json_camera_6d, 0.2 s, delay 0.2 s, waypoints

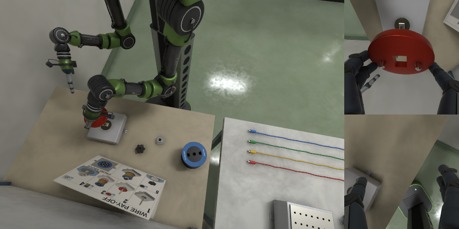R -570 -190 927, -26 57 78, -35 -81 47, 126, tips 0 -75 146, 12 74 147, -12 74 147. L -368 6 776, -40 17 90, -31 90 -31, 99, tips 0 58 146, 12 -63 147, -12 -53 148. Base. Camera 1836, -1 -39 -92
{"right": {"position": [-0.570, -0.190, 0.927], "rotation": [-0.900, 0.156, -0.408, -0.353, -0.809, 0.470], "gripper": 0.126, "thumb": [0.000, -0.075, 0.146], "index": [0.012, 0.074, 0.147], "middle": [-0.012, 0.074, 0.147]}, "left": {"position": [-0.368, 0.006, 0.776], "rotation": [0.863, 0.404, 0.304, -0.312, 0.899, -0.308], "gripper": 0.099, "thumb": [0.000, 0.058, 0.146], "index": [0.012, -0.063, 0.147], "middle": [-0.012, -0.053, 0.148]}, "base": [0.000, 0.000, 0.000]}

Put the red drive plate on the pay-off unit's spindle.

{"right": {"position": [-0.569, -0.190, 0.927], "rotation": [-0.899, 0.159, -0.408, -0.357, -0.806, 0.473], "gripper": 0.126, "thumb": [0.000, -0.075, 0.146], "index": [0.012, 0.074, 0.147], "middle": [-0.012, 0.074, 0.147]}, "left": {"position": [-0.404, -0.018, 0.787], "rotation": [0.846, 0.448, 0.289, -0.361, 0.880, -0.307], "gripper": 0.085, "thumb": [0.000, 0.030, 0.146], "index": [0.012, -0.033, 0.148], "middle": [-0.012, -0.038, 0.148]}, "base": [0.000, 0.000, 0.000]}
